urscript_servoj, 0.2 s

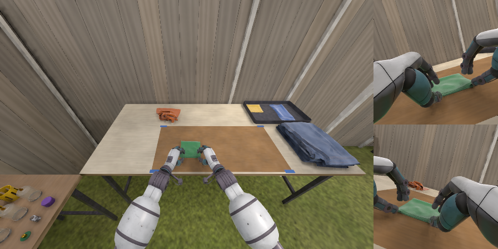R joints 1 21 -20 111 -1 -21 37, 598 -88 845, 54 39 -74, 81 0 59, 21, tips 21 37 153, 30 79 154, 6 79 155. L joints 0 11 -19 110 0 -22 27, 594 30 841, 54 -39 -74, -81 0 -59, 22, tips 21 -37 153, 30 -79 154, 6 -79 155. Torso joints 563. Base. Head 0 42. Camera 119 0 1551, 74 0 -67, 0 -100 0
servoj([0.0137, 0.3750, -0.3489, 1.9336, -0.0140, -0.3612, 0.6544]) # right
rq_move(209) # right
set_thumb([0.021, 0.037, 0.153]) # right
set_index([0.030, 0.079, 0.154]) # right
set_middle([0.006, 0.079, 0.155]) # right
servoj([-0.0075, 0.1957, -0.3298, 1.9198, -0.0058, -0.3886, 0.4765]) # left
rq_move(209) # left
set_thumb([0.021, -0.037, 0.153]) # left
set_index([0.030, -0.079, 0.154]) # left
set_middle([0.006, -0.079, 0.155]) # left
set_torso([0.563])
set_base([0.000, 0.000, 0.0000])
set_head([-0.0012, 0.7323])

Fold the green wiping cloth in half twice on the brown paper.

servoj([-0.0079, 0.3844, -0.3411, 1.9626, -0.0124, -0.3681, 0.6556]) # right
set_thumb([0.022, 0.037, 0.153]) # right
servoj([-0.0260, 0.2050, -0.3257, 1.9491, -0.0032, -0.3980, 0.4774]) # left
set_base([0.000, 0.000, -0.0001])
set_head([-0.0012, 0.7308])
